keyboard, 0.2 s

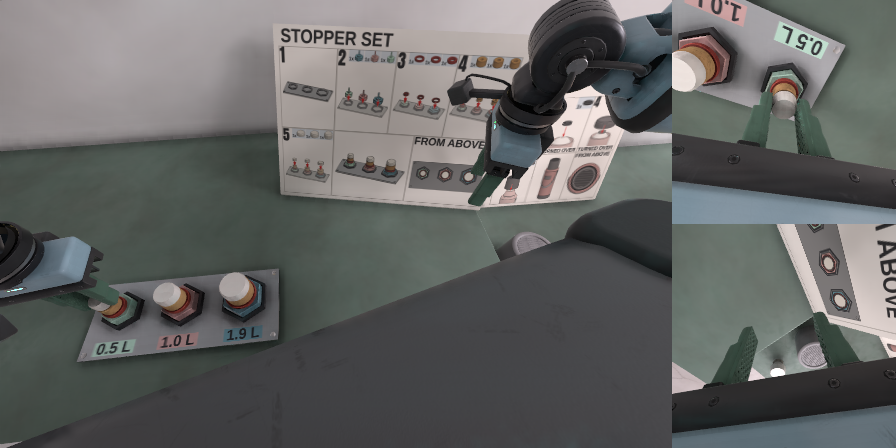R 237 338 300, 0 100 0, 33 0 95, 60. L -347 384 119, 0 100 -1, -97 0 -24, 25. Base. Camera 457, 0 84 54, 100 0 0

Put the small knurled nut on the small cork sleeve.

L> a1 f1 e21 x9
